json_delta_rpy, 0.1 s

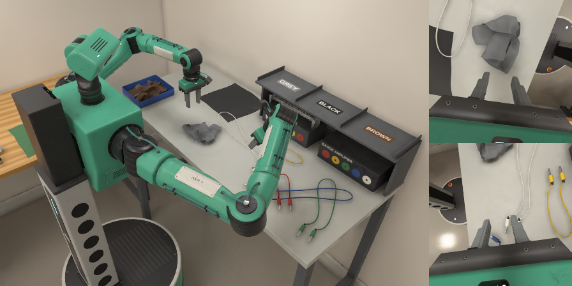R 488 -373 1001, 1 51 -86, 100 -5 -1, 40. L 492 13 990, 0 0 -100, -100 3 0, 43. Base. Camera -333 -1076 1891, 51 58 -64, 75 -66 0

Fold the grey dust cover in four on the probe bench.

{"left": {"position": {"x": 0.9, "y": 14.7, "z": 3.6}}}
